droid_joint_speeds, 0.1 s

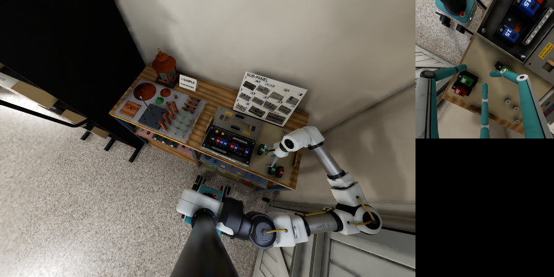R joints 94 68 -82 116 -87 97 -130, 427 -266 136, 0 0 -100, 100 -2 0, 52, tips 0 -56 200, 17 10 200, -17 11 199. Torso joints 310. Base. Camera 88 11 990, 35 14 -93, 36 -93 -1

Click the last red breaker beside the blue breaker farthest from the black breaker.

[-0.09, 0.49, 0.06, -0.10, -0.05, -0.03, -0.60, 0.71, 0.000, 0.000, 0.000, 0.000, 0.000, 0.000, 0.000, 0.000, 0.000, 0.000, 0.000, 0.000, 0.00]
